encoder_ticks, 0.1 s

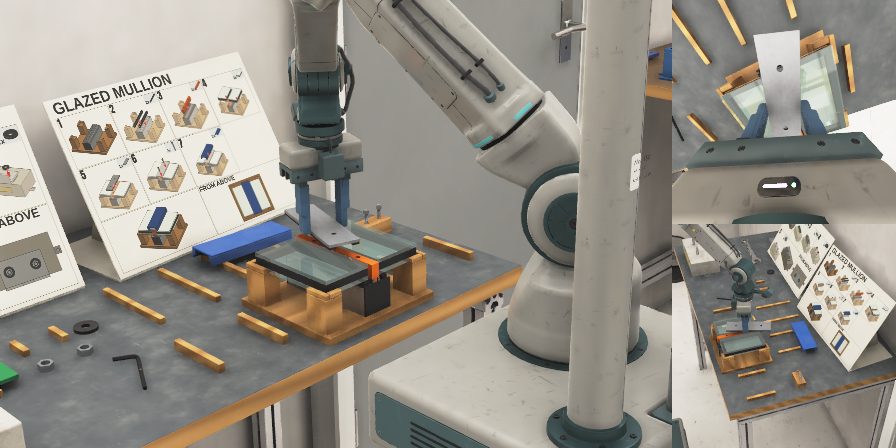R joints -33 41 -51 111 42 49 -24, 533 -46 970, 1 0 -100, -29 -96 0, 47. Torso joints 580. Base. Camera -608 947 1558, 70 -62 -36, -67 -74 -3
1673,2515,1467,3307,2531,2604,1778,47,580,0,0,2048

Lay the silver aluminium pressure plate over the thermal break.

1671,2475,1481,3359,2504,2573,1635,37,581,0,0,2048
